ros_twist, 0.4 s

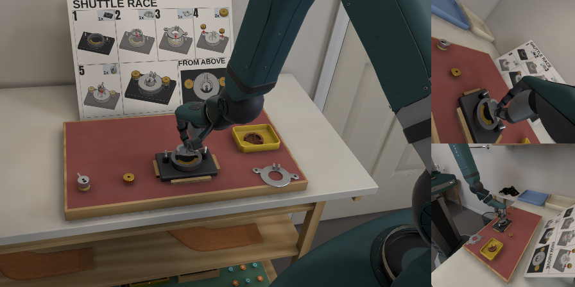R 588 -1 94, 14 -10 -98, 98 11 13, 0, tips 15 41 124, 17 56 126, 6 44 68. Base. Camera -46 398 689, 63 -47 -62, -53 -84 9

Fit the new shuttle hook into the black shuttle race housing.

twist: {linear: {x: 0.001, y: 0.003, z: -0.011}, angular: {x: 0.00, y: 0.00, z: 0.00}}
gripper: {position: 0.001}
thumb: {thumb_x: 0.000, thumb_y: 0.000, thumb_z: 0.000}
index: {index_x: 0.000, index_y: 0.000, index_z: 0.000}
middle: {middle_x: 0.000, middle_y: 0.000, middle_z: 0.000}
cmd_vel: {linear: {x: 0.000, y: 0.000}, angular: {z: 0.000}}
